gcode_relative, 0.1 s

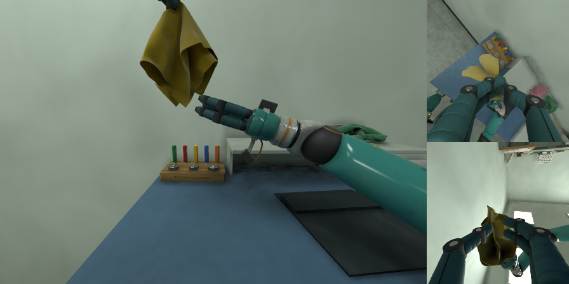R 514 14 1103, 23 92 31, -97 24 0, 17, tips 0 -17 145, 12 17 147, -12 17 147. L 531 83 1307, 37 -7 -92, 69 -64 33, 0, tips 0 7 144, 12 5 143, -12 -3 147. Base. Head 0 11. Camera 201 0 1088, 98 0 -20, 0 -100 0

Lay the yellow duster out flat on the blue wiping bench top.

T1 G91 G1 X2.5 Y3.7 Z-1.0 A0.2 B0.0 C1.3 S9.9
T1 M100 (thumb) 0.0 6.5 -2.0
T1 M100 (index) 0.0 -6.3 -2.0
T1 M100 (middle) 0.0 -6.3 -0.9
